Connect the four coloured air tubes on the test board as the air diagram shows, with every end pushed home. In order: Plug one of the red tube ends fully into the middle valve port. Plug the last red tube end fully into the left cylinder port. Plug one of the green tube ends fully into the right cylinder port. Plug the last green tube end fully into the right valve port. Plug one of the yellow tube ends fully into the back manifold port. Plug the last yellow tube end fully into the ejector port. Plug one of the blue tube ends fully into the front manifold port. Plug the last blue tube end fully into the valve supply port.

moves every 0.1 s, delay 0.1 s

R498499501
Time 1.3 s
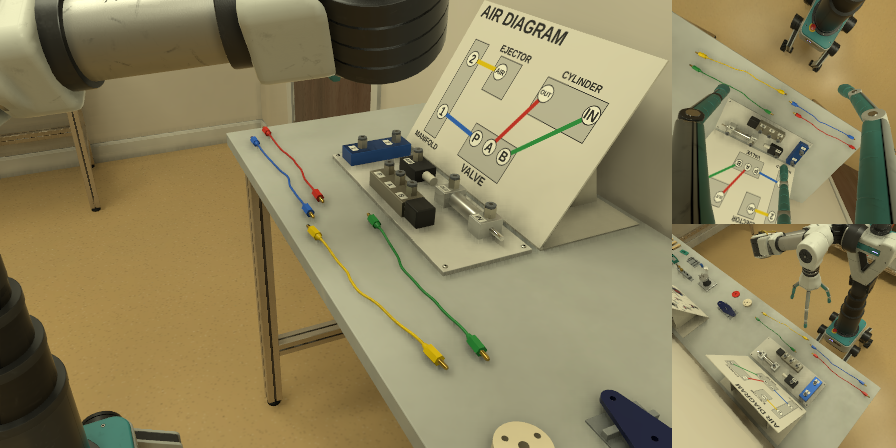C531 R490552444500600501457500590175t500404700i583548700m417548700e507518363

B501505500
B504517500
R498499503 B507532500
B510545500
B512553500
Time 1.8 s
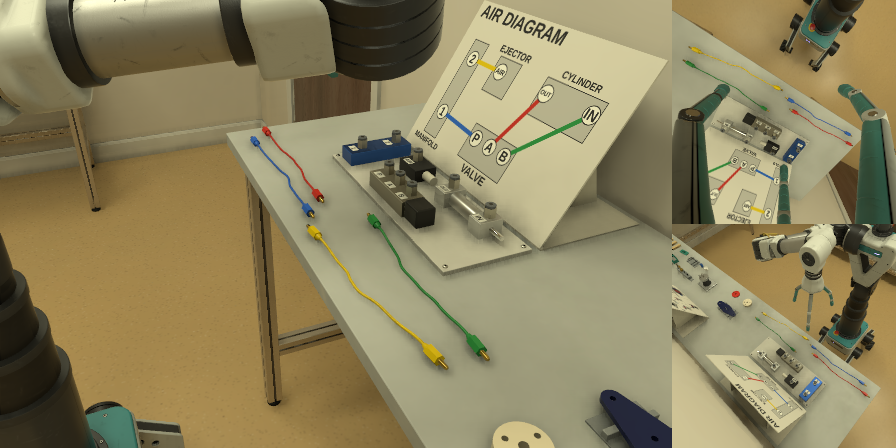C531 R488552454500600501457499590175t500404700i583548700m417548700e504518377

B512553500
B511546500
B508535500
B505520500
hold
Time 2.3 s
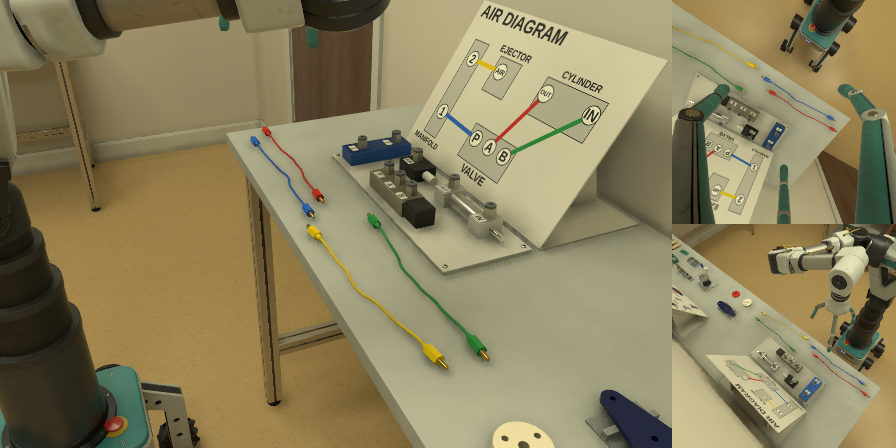C531 R482552479501600500457500590175t500404700i583548700m417548700e500518396

hold
hold
hold
hold
hold
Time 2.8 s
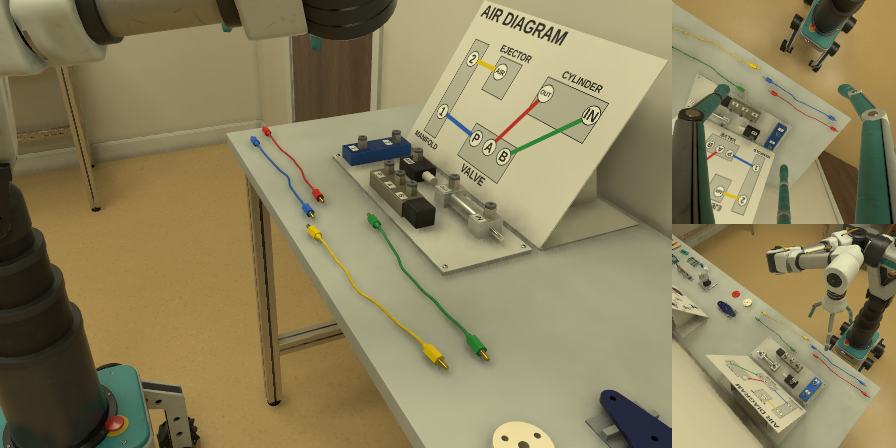C531 R484552476500600501457499590175t500404700i583548700m417548700e500518395

hold
hold
hold
hold
hold
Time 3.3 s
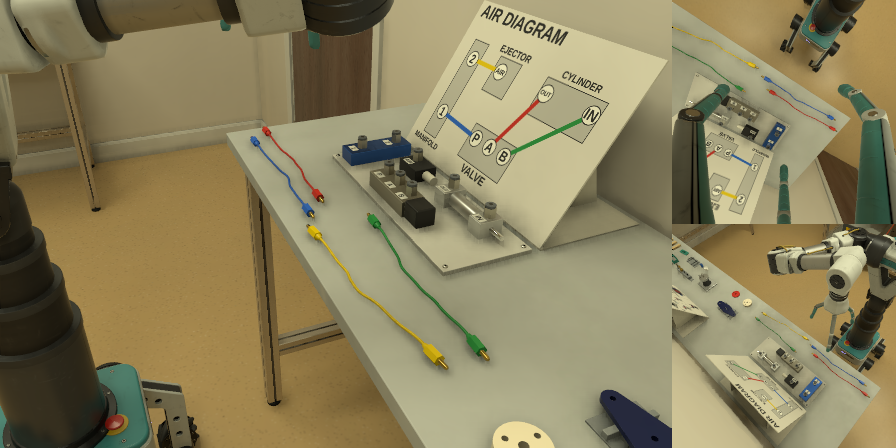C531 R483552478500600501457500590175t500404700i583548700m417548700e500518397

R498500502501501500500
R498502503502502501500
R498504505503504502500
R499506508504507503500e500504493
R499508511506509504500e500505490
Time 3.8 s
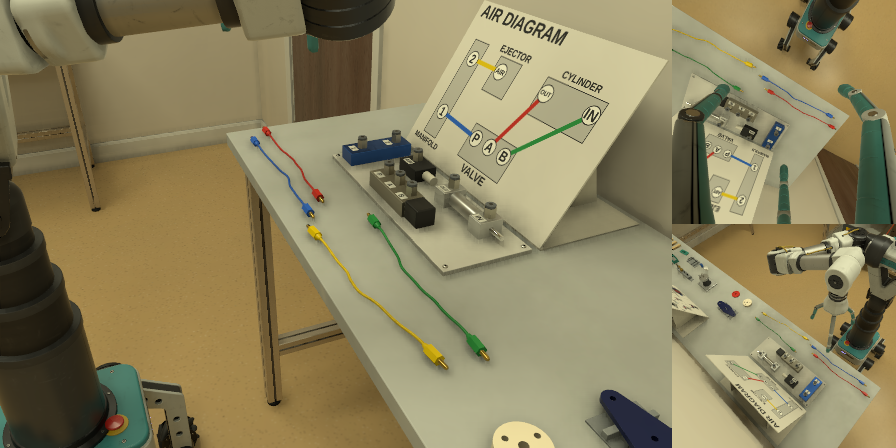C531 R483553479499600504461496592175t500404700i583548700m417548700e500519396

R499510514508512504500e500506488
R500513516510514505500e500510485
R501514518511516507500e500512482
R501515520513518508500e500515480
R503515522514520510500e499515478
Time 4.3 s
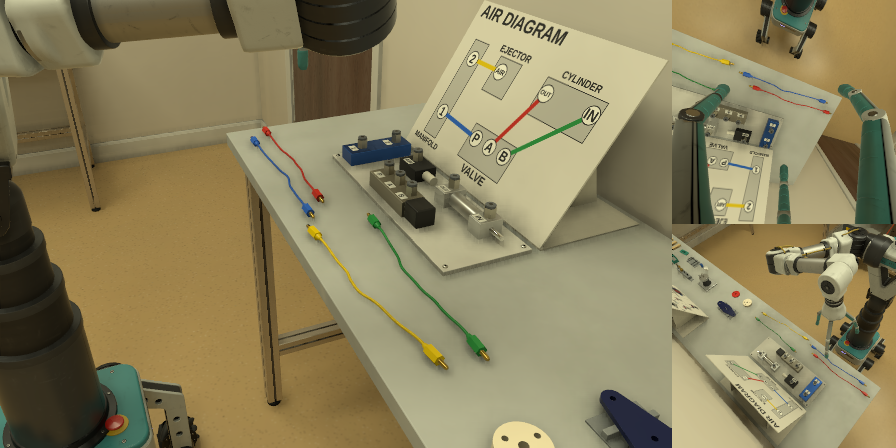C531 R483557486493599515478483596175t500404700i583548700m417548700e500521392

R504515525515522511500e498515476
R506514526517523512500e497515474
R507513527518524513500e496516472
R509512526519526515500e495519469
R512510526520527517500e494519468
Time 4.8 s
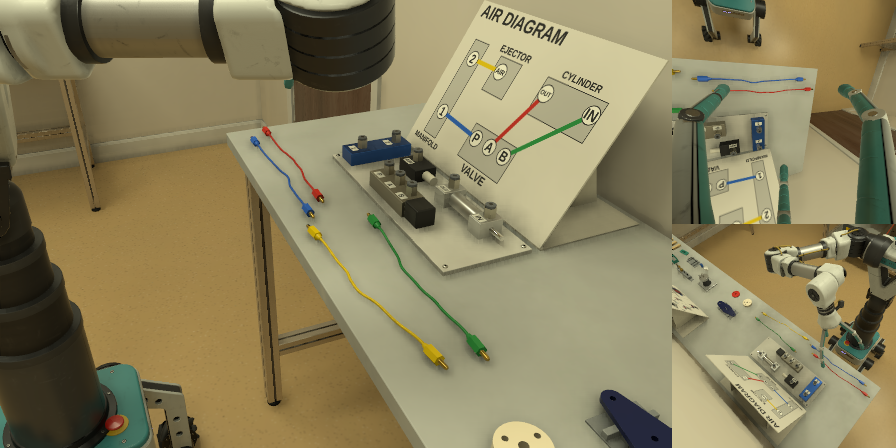C531 R485563498486591540513462592175t500404700i583548700m417548700e500527383

R513507525521527518500e492519465
R515505523522527519500e491519466
R517502520522527521500e489518464
R518499516523526523500e487519462
R520496511524526524500e485518461
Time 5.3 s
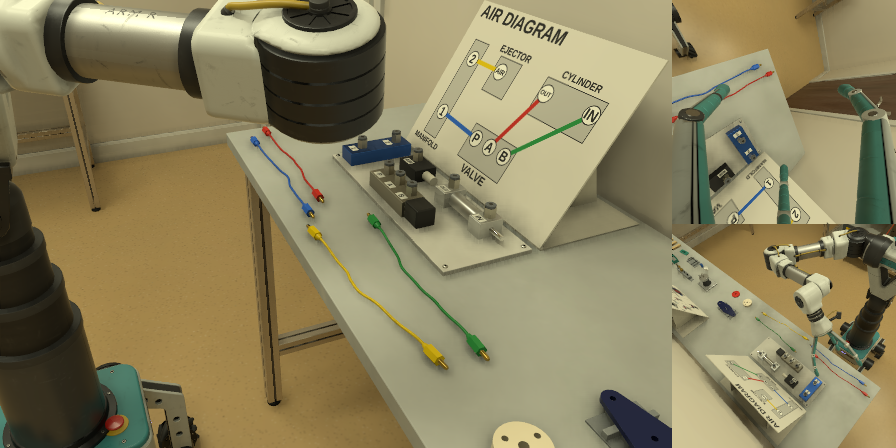C531 R493564510486568572560448561175t500404700i583548700m417548700e496535368

R520493506526524526500e483517460
R520490500527523527500e481516459
R519486496528521527500e480516461
R517481496528518525500e481519467
R511477501527514521500e486522480
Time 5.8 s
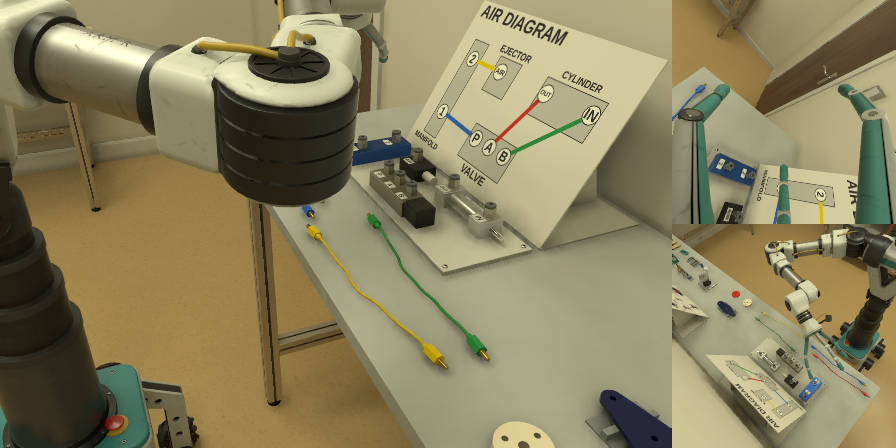C531 R502558512493537592589460523175t500404700i583548700m417548700e490540356

R500474506526508517500e490525490
R487474508524502513500e493526497
R478473504523497509500
R478473490521494497500e490514489
R483474471519493482500e485498475
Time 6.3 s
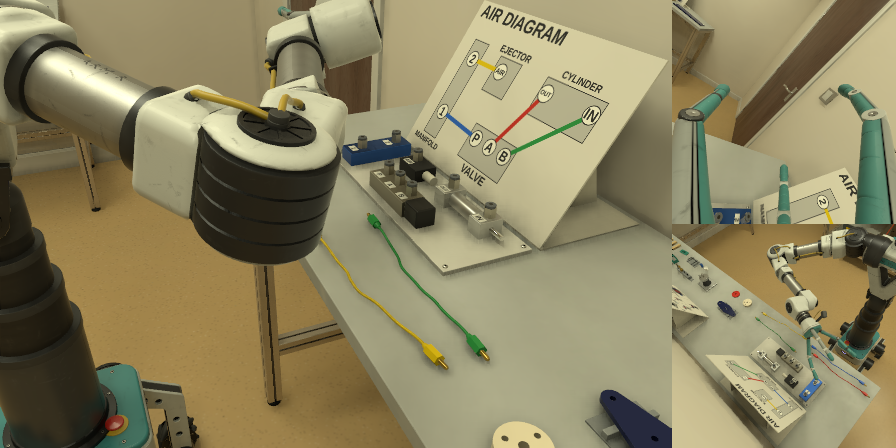C531 R500544513495500600597475505175t500404700i583548700m417548700e485551350

R483478456516492467500e481483465
R469477459515486461500e486478472
R447471479514477462500e501478494
R423468503510467466500e520477524
R407475516505460468500e532475544
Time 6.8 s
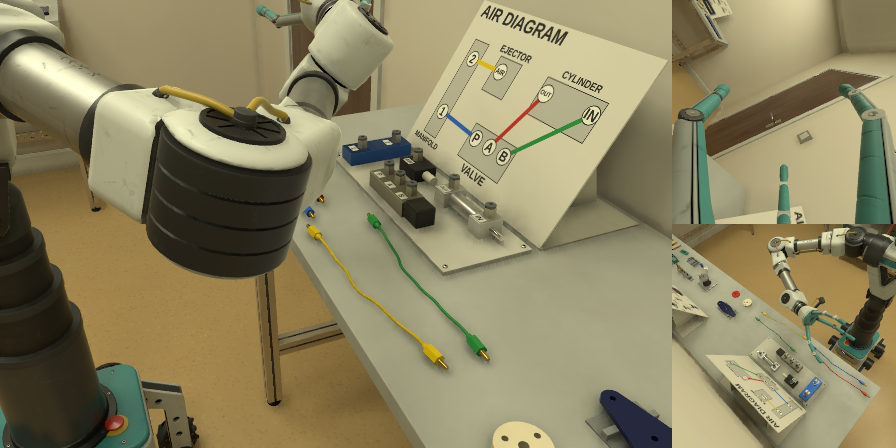C531 R487533500475487596576436511175t500404700i583548700m417548700e481546342

R402490516498457468500e535469555
R407509509492458467500e532464558
R420527501485460466500e528458559
R437542494480464464500e522454557
R458552488475468463500e517451556
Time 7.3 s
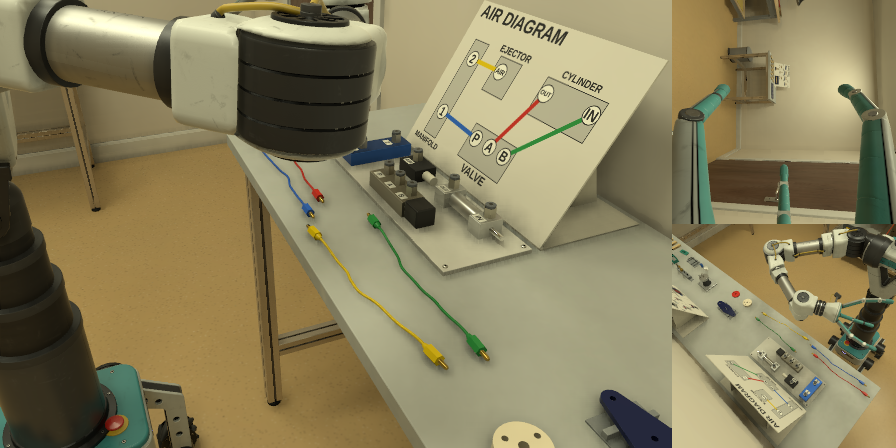C531 R445538501424520562518415550175t500404700i583548700m417548700e496530367

R479557484473474461500e511450553
R498557481471479461500e506450549
R516553479471484460500e501449546
R530545479471489460500e497449543
R541536479472493461500e493452540
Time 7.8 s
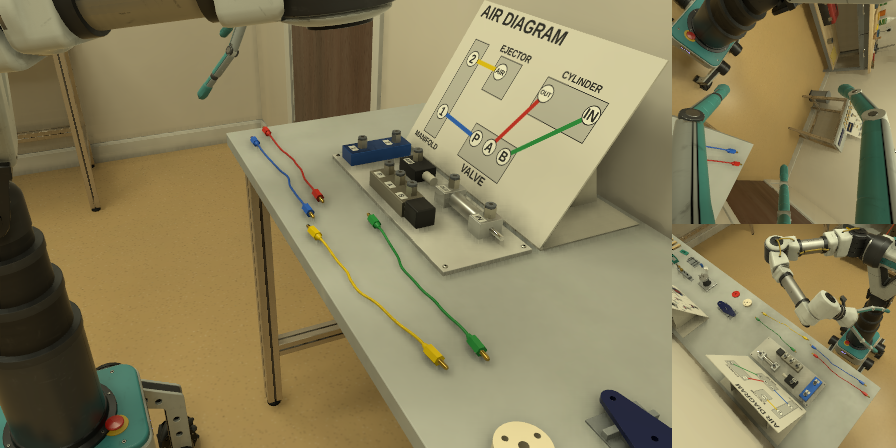C531 R443563492434571525465442574175t500404700i583548700m417548700e498515383

R548525481474496462500e491455537
R552515482477499463500e489459532
R552506484479501465500e488462528
R551499486482503467500e487466526
R547493488484504470500e487470523
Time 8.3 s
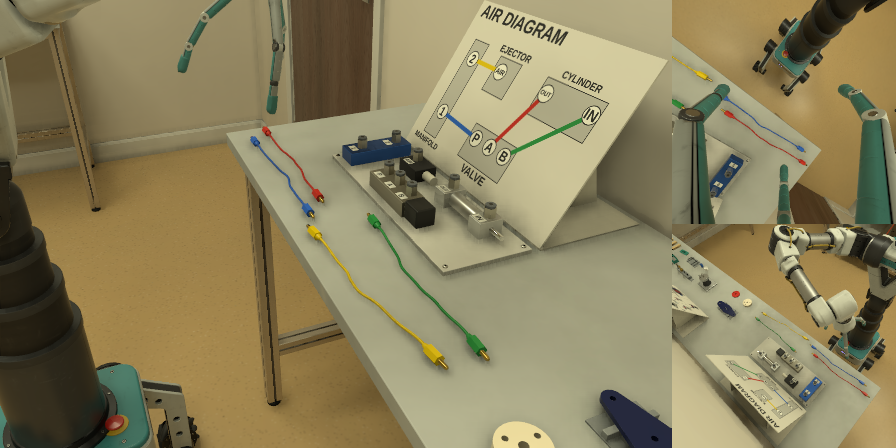C531 R466575481477597494446493584175t500404700i583548700m417548700e495497397

R542489490487504474500e488475519
R536487491489504477500
R529487493492503481500
R522488495494503485500
R515491497496502489500
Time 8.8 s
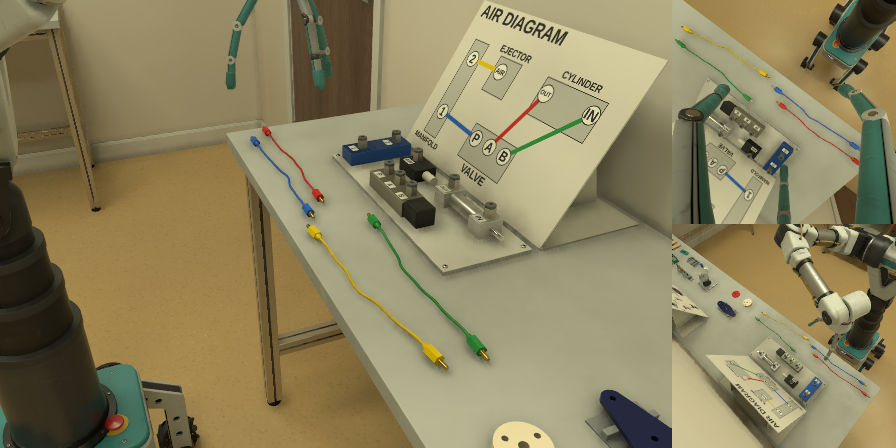C531 R484571476509597478453524585175t500404700i583548700m417548700e490486405

R508494499
R503496500
R500498500499500499500
hold
hold
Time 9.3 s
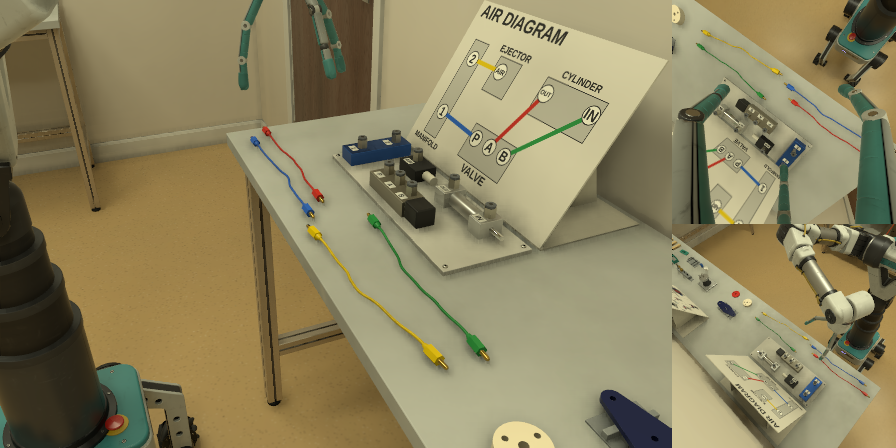C531 R488569475516595475456530585175t500404700i583548700m417548700e488483407

hold
hold
hold
R497498502
hold
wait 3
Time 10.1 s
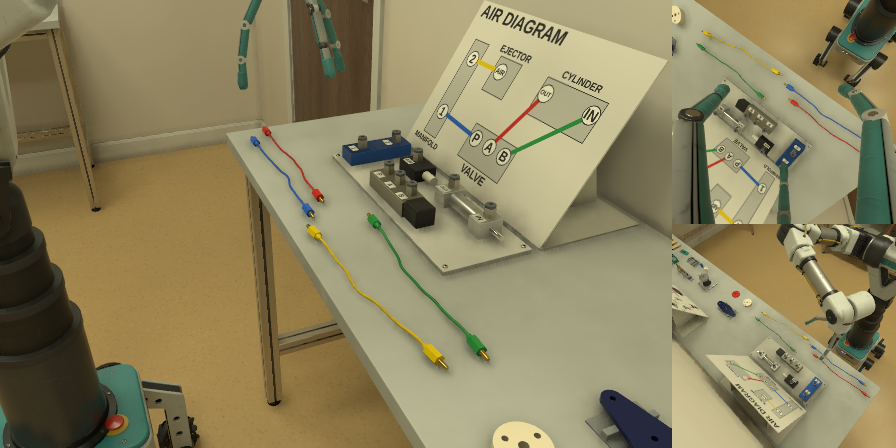C531 R488569476516595474456530585175t500404700i583548700m417548700e488483408

R499511503497499498500t500504500i497498500m503498500
R499524505493499496500t500509500i492495500m508495500
R499535506491498495500t500512500i490494500m510494500
R498537507490498495500t500511500i490495500m510495500
R498537506490498495500t500511500i490495500m510495500
R499536505489498495500t500511500i490495500m510495500
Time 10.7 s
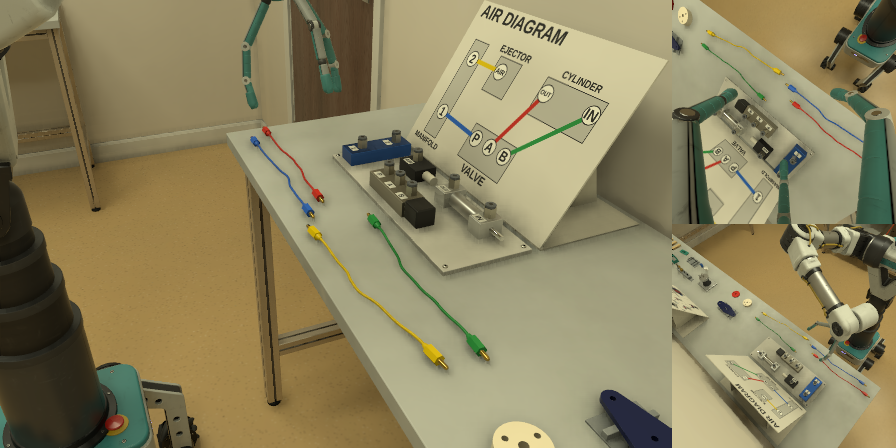C531 R488578477520592467456539581152t500418700i572541700m428541700e488486417

R499537505489497495500t500511500i491494500m509494500
R499537506490497495500t500511500i491494500m509494500
R499536505490498495500t500511500i491494500m509494500
R499535505491498495500t500511500i490495500m510495500
R500534503492498495500t500511500i490495500m510495500
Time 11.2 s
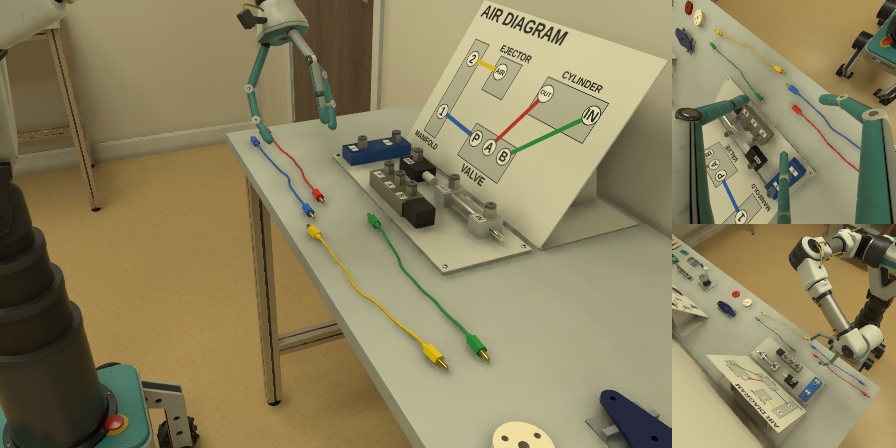C531 R489593478527585454457553573115t500436700i556532700m444532700e487494432

R501533502493498496500t500511500i490494500m510494500
R502530499494499497500t500512500i490494500m510494500
R503527497496499498500t500512500i490494500m510494500
R503523495t500512500i490494500m510494500
R502519494t500512500i490494500m510494500
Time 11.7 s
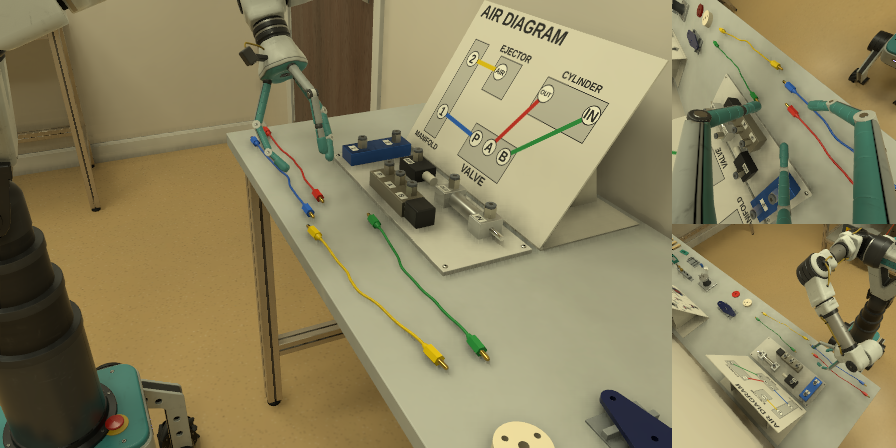C531 R490606477532578446459563566077t500456700i540523700m460523700e486503442

R501512495t500512500i489494500m511494500
Rt500513500i489494500m511494500
R499501499t500506500i489494500m511494500
Rt500506500i495497500m505497500
Rt500501500
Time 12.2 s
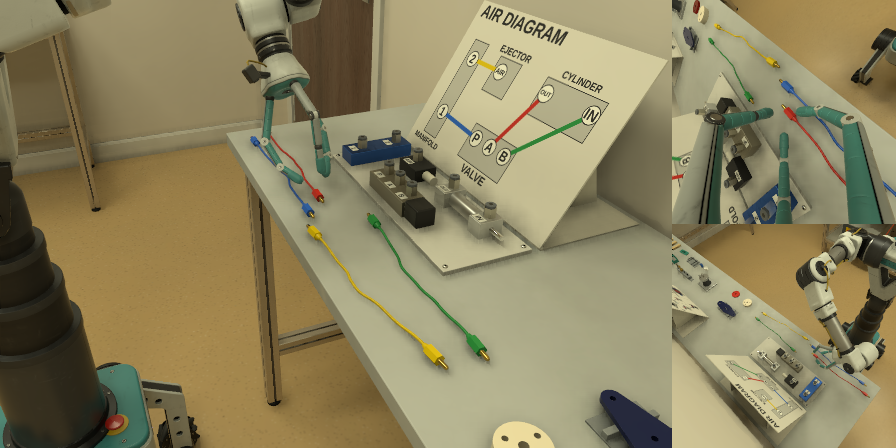C531 R491611476533578446459563566038t500475700i522513700m477513700e486505443

Rt500511497i489493496m511493496
R500502499t500505498i495497498m505497498
R502508495t500511497i486492496m514492496
R503514492499500499500t500495502i505503502m495503502
R504516491
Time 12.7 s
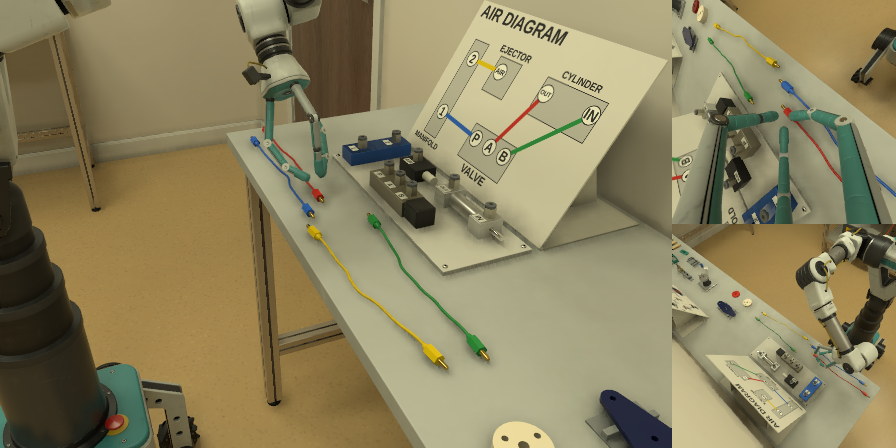C531 R492613475533578446459563566010t500487697i509505696m491505696e487507442

R503515493
R501513496
R499509498
hold
hold
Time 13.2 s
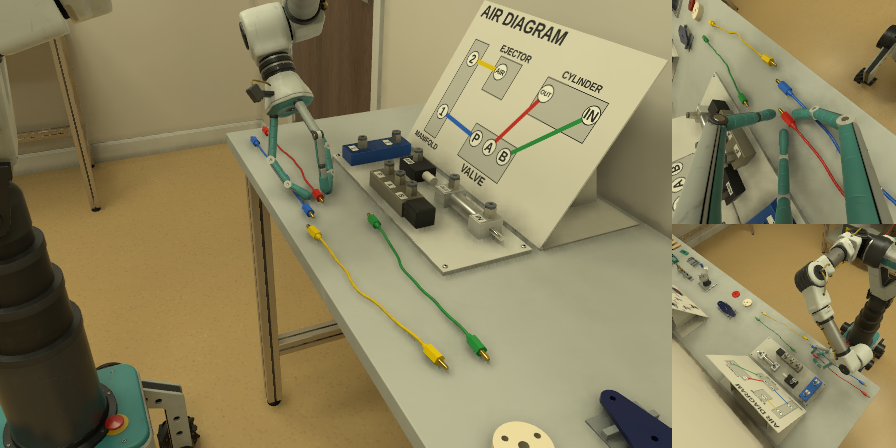C531 R493618472533577446459564565028t500479700i518509699m482509699e488509442

Ri501503501
Rm500503502
Ri501504502m500504502
Rt500503500i499502501m502503501
Rt500505500i497500501m505500500
Rt500505500i496500501
Rt500505500i496500501m505500501
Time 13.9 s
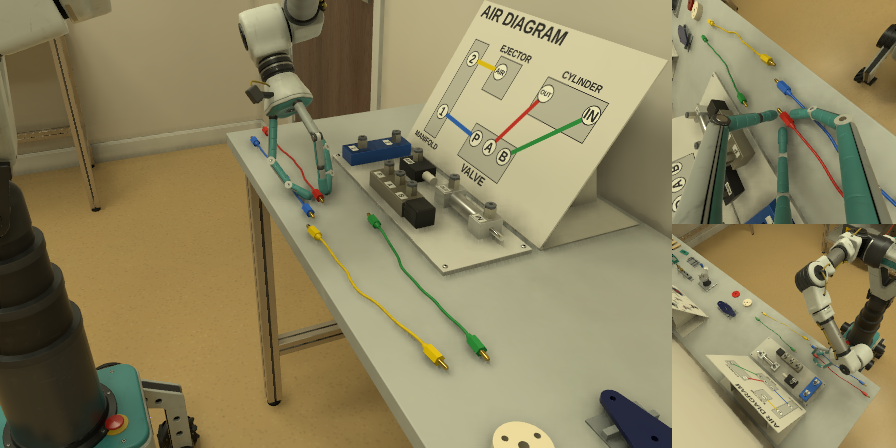C531 R493618472533577446459564565019t500484700i515506699m486506699e488510442

Rt500505500i496500501m504500501
Rt500505500i495500500m504499500
Rt500505500i499502500m500502500
Rt500503499i495500499m505499499
Rt500507497i489496496m512495496
Rt500506497m511495496
hold
R499500501m510497497
Rm509499498
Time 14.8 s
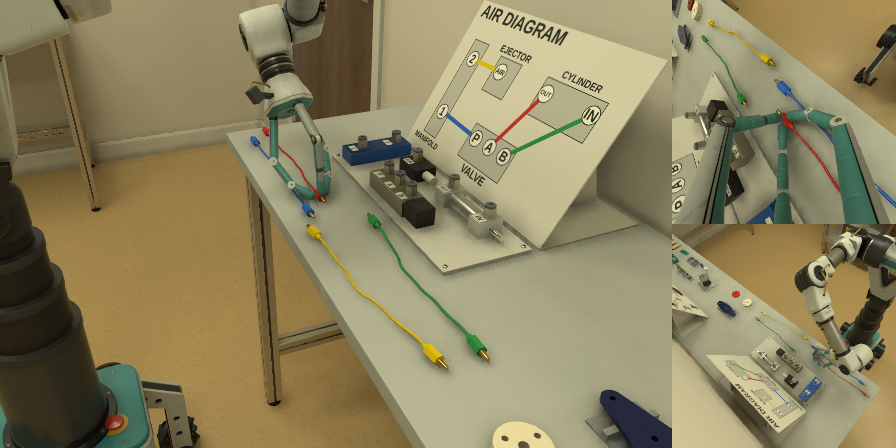C531 R493619472533577445459564565009t500491698i512504699m490503699e488510442

R499498501
R499496501
R499492501
R499488500t500502500i490497497m509499497
R499483500t500502500i492498498m508498497
R498480499t500503499i491497497m509497496
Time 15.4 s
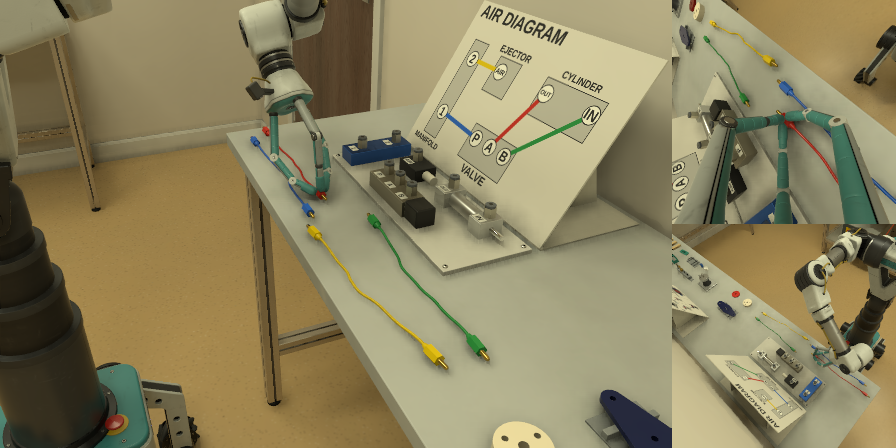C531 R493616472533577446459564565004t500495698i510503698m491503699e488508441

R498483500t500504498i489496496m511496496
Rt500504498i487495495m512495495
Rt500504498i486495494m514495494
Rt500505498i484494494m515494494
R499499500500501500500t500506498i483494493m517494493
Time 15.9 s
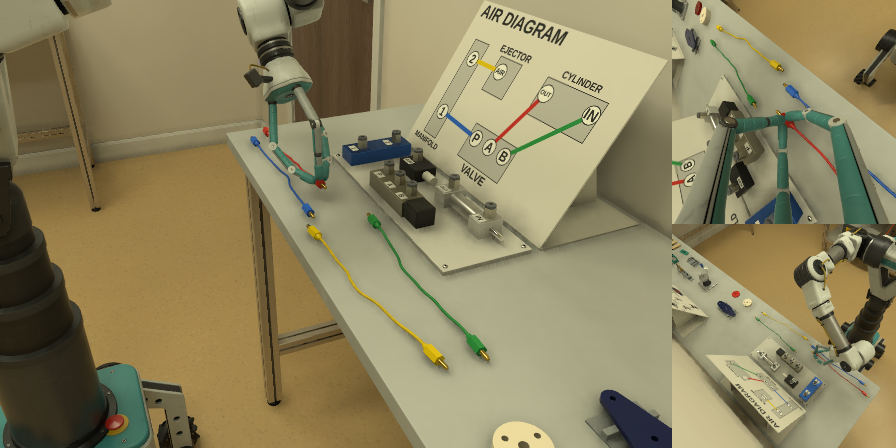C531 R493612472533577446459564565002t500496696i510503698m491503698e487505440

R499499500i484494494m516493494
R502494495502500503500
R507484487507498509500
R513478476513496516500
R518477467518495522500
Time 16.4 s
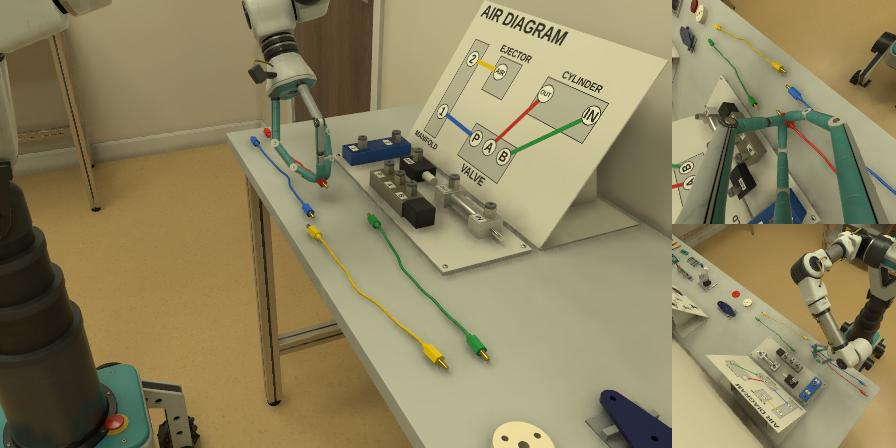C531 R494609471529581449455559567002t500497696i510503699m491502699e489504436

R522479463521494525500m516494493
R525480463522494526500
R527481466523494525500
R527483470524493525500
R528485477524493524500
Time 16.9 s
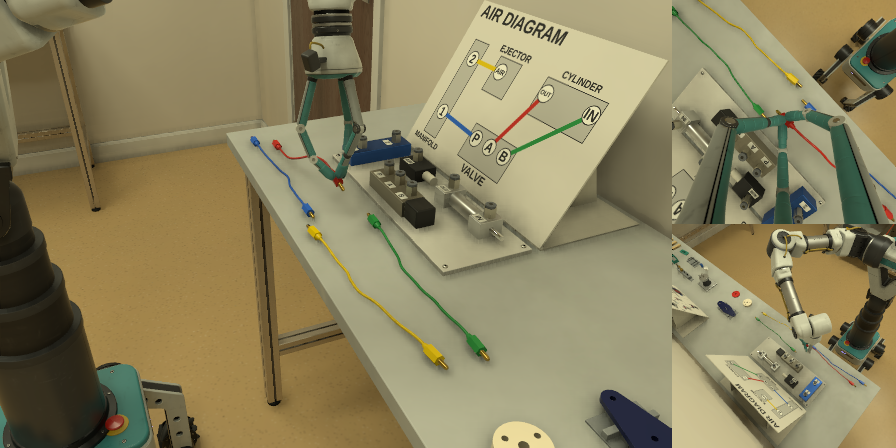C531 R502602458501597477436518574002t500497696i510503699m491502699e497502394

R530487484525493524500
R532489493526493523500
R535490500526493522500
R537490507527493521500
R538490512528494521500
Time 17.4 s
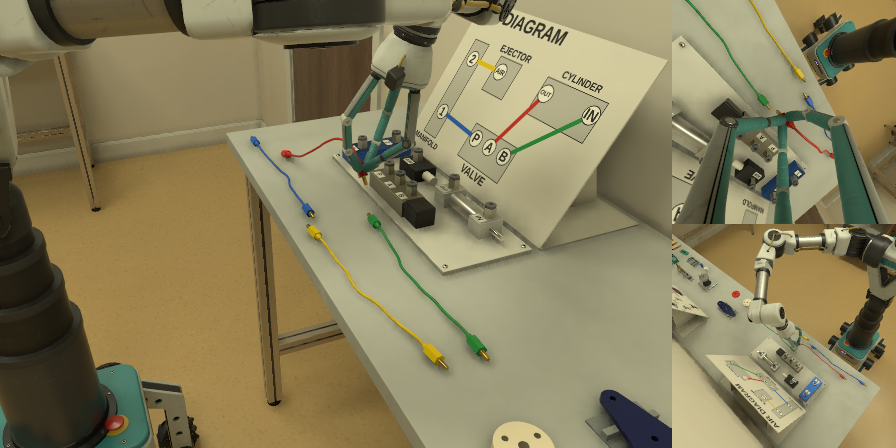C531 R514597456466593513431465563002t500497696i510503699m491502699e496518370

R538492516529494520500
R538494517529495520500
R534499518527495517500
R526507517523497515500
R515513514517498510500
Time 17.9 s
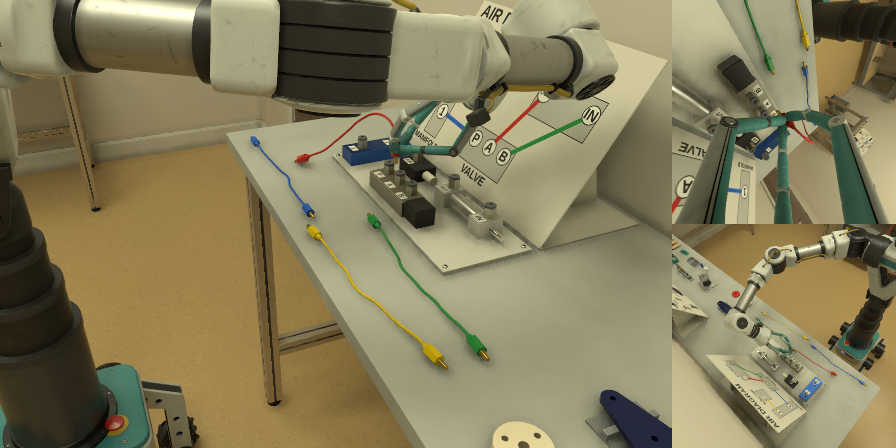C531 R526593464442572539441430540002t500497696i510503699m491502699e498531377

R505517509510499506500
R500515505
hold
hold
R498500501500500499500
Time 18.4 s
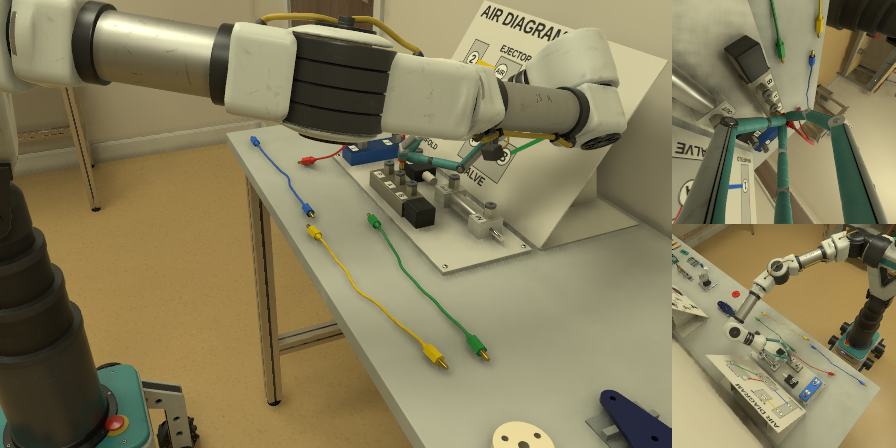C531 R529598467437562547446422530002t500497696i510503699m491502699e499541386

hold
R498499500
hold
hold
R497500501
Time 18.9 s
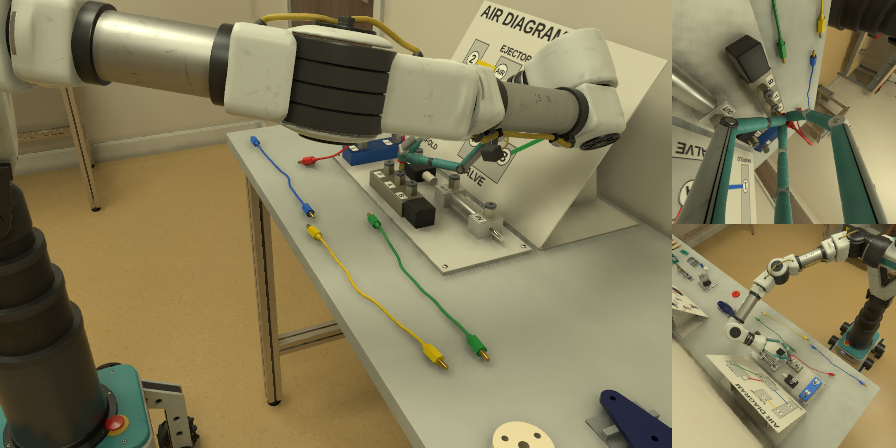C531 R529599467437562547445422530002t500497696i510503699m491502699e499541385

R497502501500500499500
R497505502
R497507501
R497507501
R498506501
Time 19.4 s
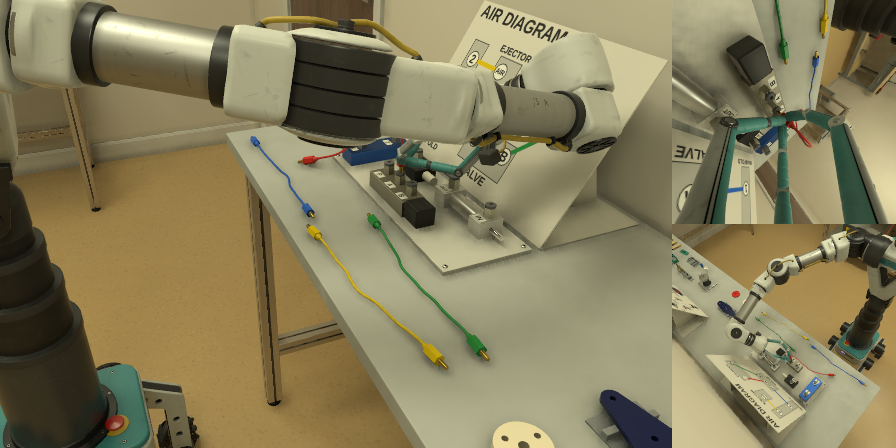C531 R528601468437563547445422530002t500497696i510503699m491502699e499542385

R498505501
hold
hold
hold
hold
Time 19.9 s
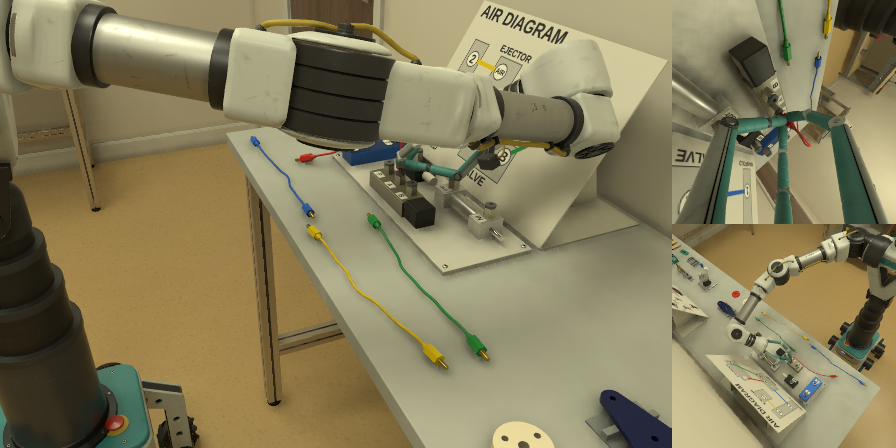C531 R528602468438563547445422530002t500498696i509504699m491503699e499543385

hold
hold
R498500500
R497499500499500499500t500499499i489496495m511496495e500495500
R495497502494500492500t500489502i500502499m500502499e501483492
R494494504488500484500t500482504i508506501m492507501
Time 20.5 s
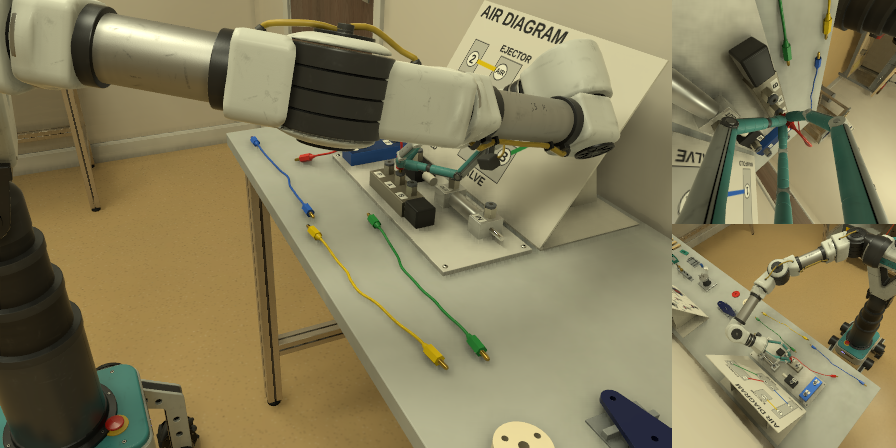C531 R528602468438563547445422530002t500497696i509504699m491503699e499543385

R492492505484500478500t500484503i510507501m490508501
R491491506482500475500i509507501m490508501
R492492506482500474500i503503500m496502500
R492493506481500474500m500500501
R492493506481500474500i499499500m501499500
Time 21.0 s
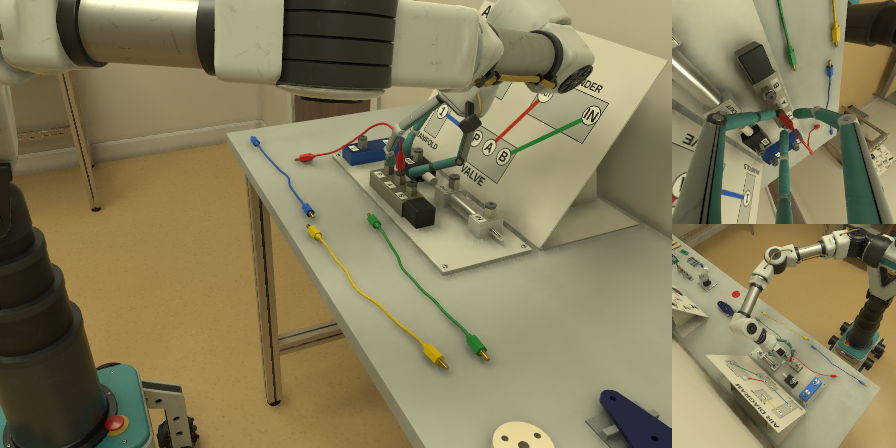C531 R527602469461587529425452545032t500478699i519512699m480512699e499525379

R491493506481500474500
R491493506482500474500
R491494506483500476500
R493495504488500483500
R496497502493500490500
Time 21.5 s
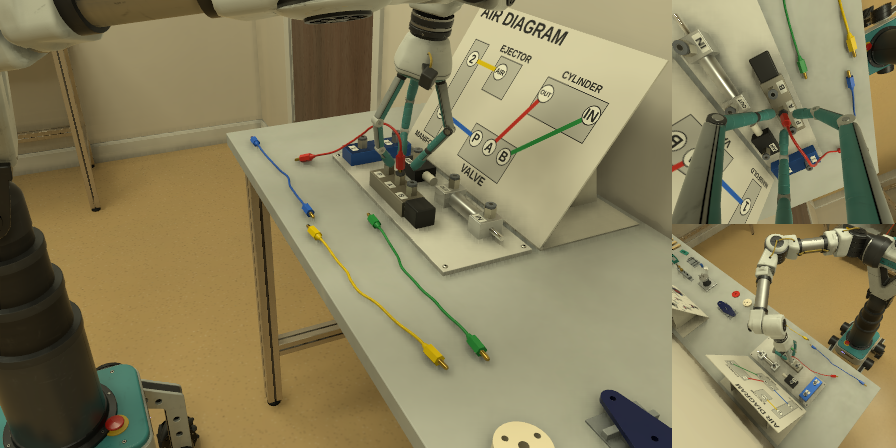C531 R526601469492599507415489552030t500478699i519511699m481511699e498512384

hold
hold
hold
hold
R498499502t500504500i497498500m504498500
hold
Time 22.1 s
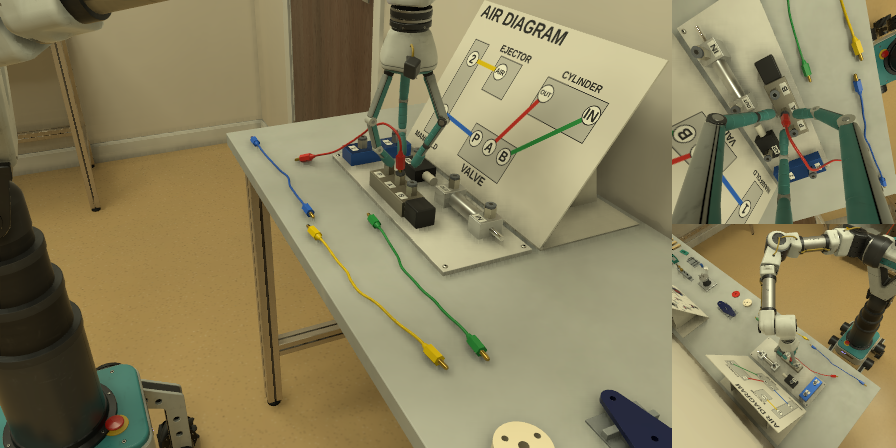C531 R526601469500600501415500552030t500478699i518511699m481511699e498508386

Rt500504500i497498500m504498500
Rt500504500i497498500m504498500
R498499501t500504500i497498500m504498500
Rt500504500i497498500m504498500
Rt500504500i497498500m504498500
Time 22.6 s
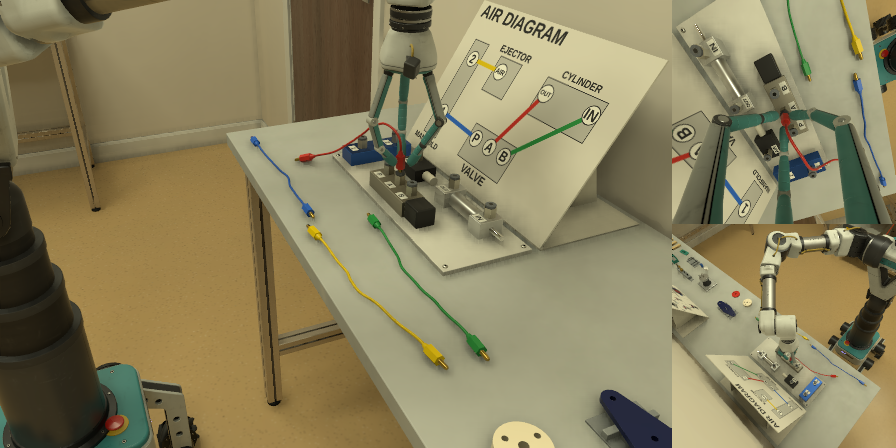C531 R526601469500600501415500552016t500486699i513507699m488507699e498508387

Rt500504500i497498500m504498500
Rt500504500i496498500m504498500
Rt500501500i499500500m501499500
R500502500t500513495i482490493m517490492
R500506500t500526488i466481482m534480481
R500509500t500535482i455474472m544474471
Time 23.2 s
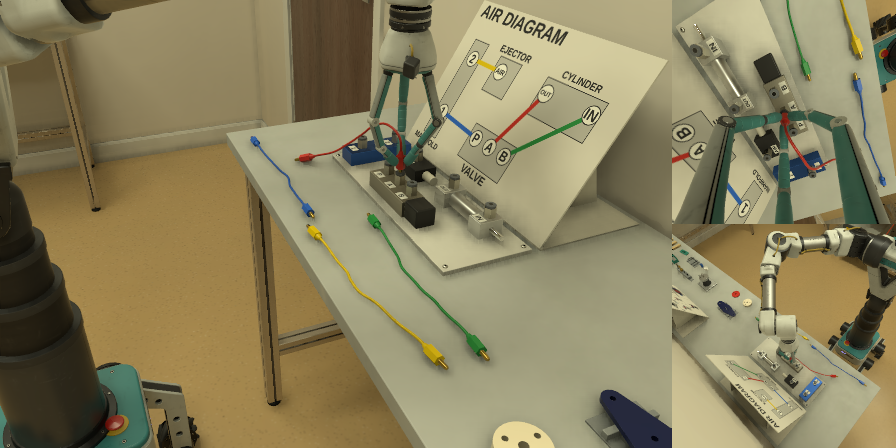C531 R526601469500600501415500552009t500490699i511506699m491505699e498508387

R499512501499500500500
R499514501t500532484
R499516501i457475473
R499515501m542475473
hold
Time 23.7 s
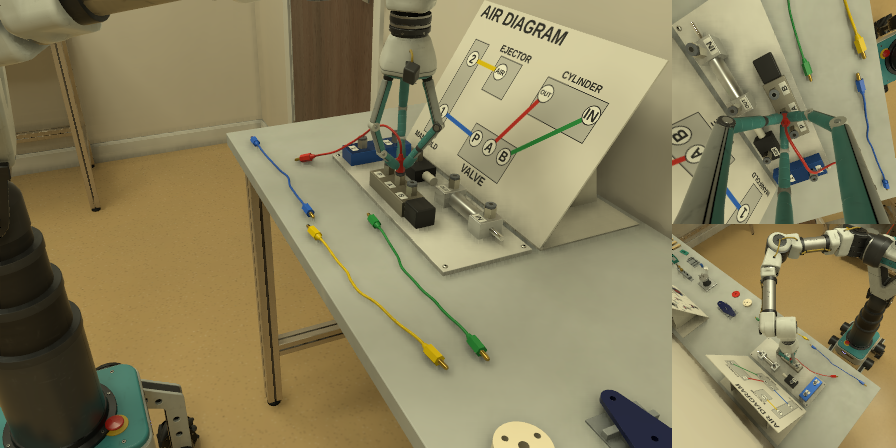C531 R526604469500600501415500552006t500492697i510505698m493505698e498510388

R499511500
hold
hold
R498503500
R498497500
R498496500
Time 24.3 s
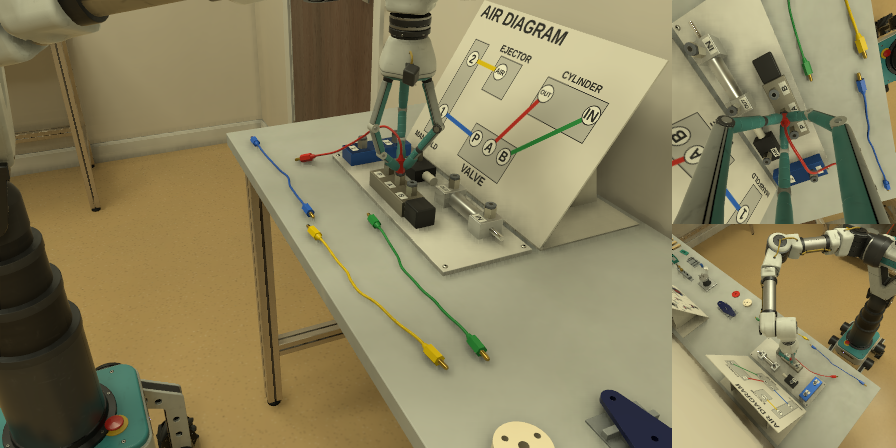C531 R526604469500600501415500552006t500492697i510505698m493505698e498510388

hold
hold
hold
hold
R498497500
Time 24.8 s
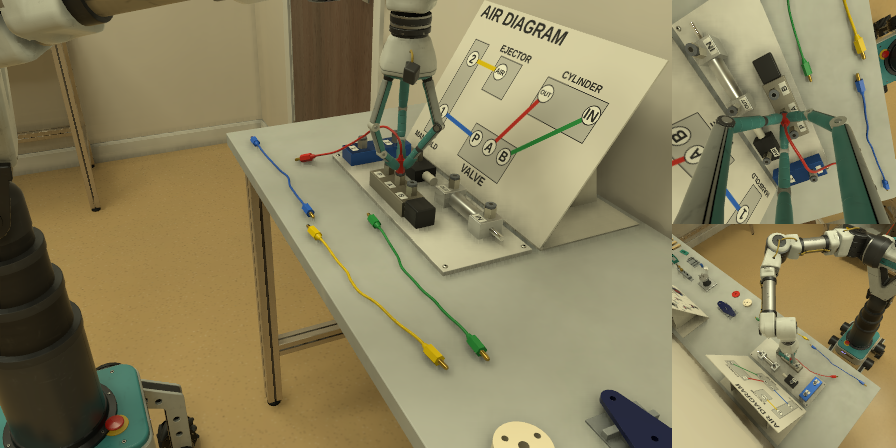C531 R526603469500600500415500552006t500492697i510505698m493505698e498510387

R498496500
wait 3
Rt500519492i475486488m525485487
Rt500502499i497499499m503498499
R498496500500500500500t500499500i501500500m499500500
Rt500499500i501501500m499501500
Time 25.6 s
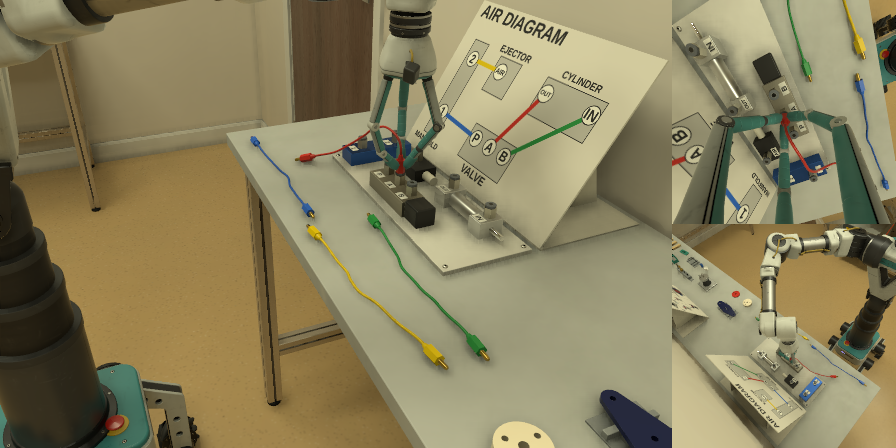C531 R526603469500600501415500552008t500491697i511506699m492505699e498509387

Rt500499500i501501500m499501500
Rt500498500i501501500m499501500
Rt500492501i505503500m493504500
Rt500492501i505503500
Rt500494501
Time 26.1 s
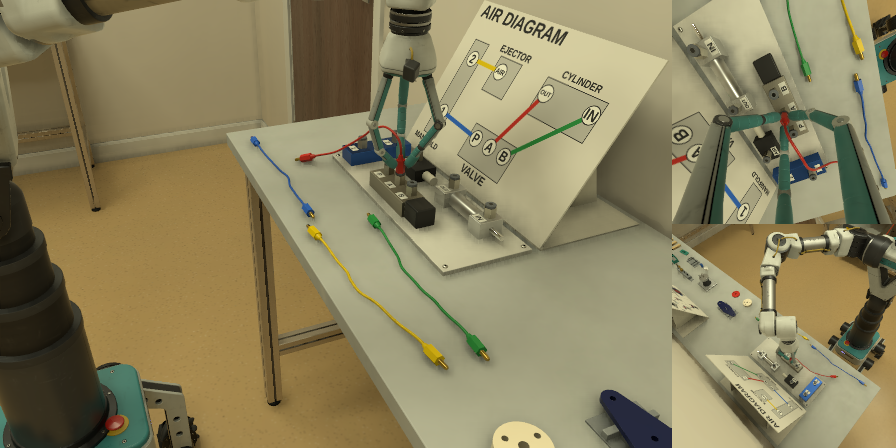C531 R526602469500600501415500552017t500486698i514508699m488508699e498509387

Rm498501500
R499493501i501501500
R500479500e498490500
R500460500t500499500m499500500
R499442499
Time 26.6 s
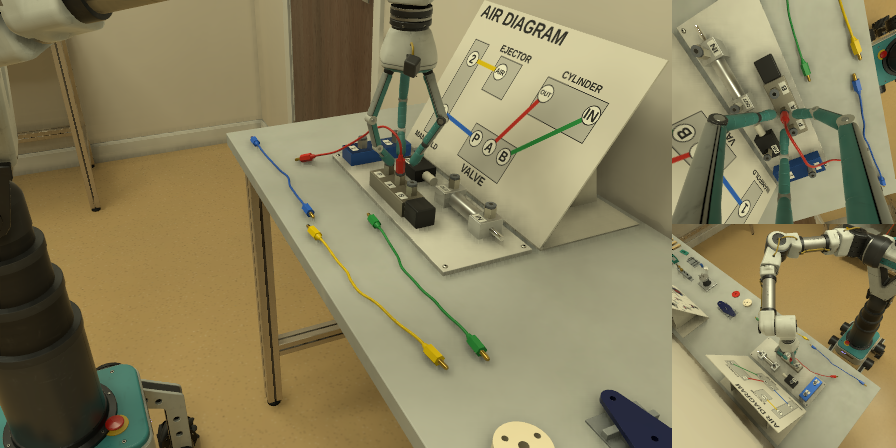C531 R526597469500600501415500552028t500480699i518510699m482511699e497506387

R492439506501504502500
R481454518502512507500
R469477532502520512500
R459500544502527517500
R455518551502532520500
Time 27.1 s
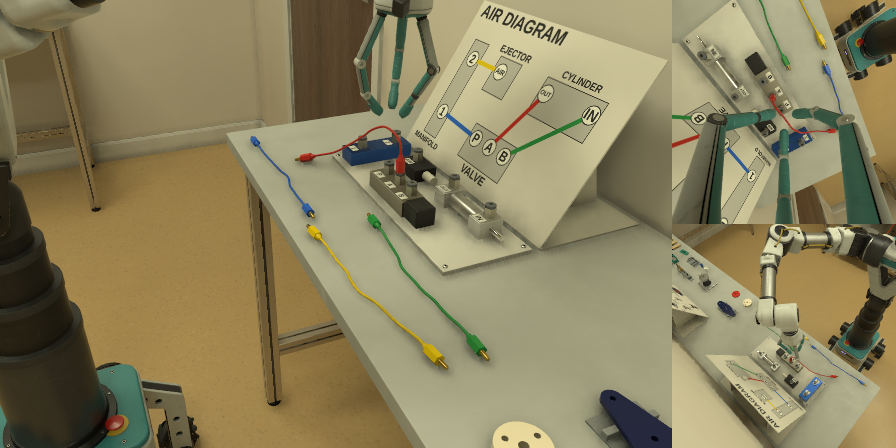C531 R518582477490599504426490567029t500479699i518510699m482511699e496502391

R453531554501534522500e508527534
R453539552499534523500e508534534
R455543550498533523500
R458544545497530521500
R463543537497524518500
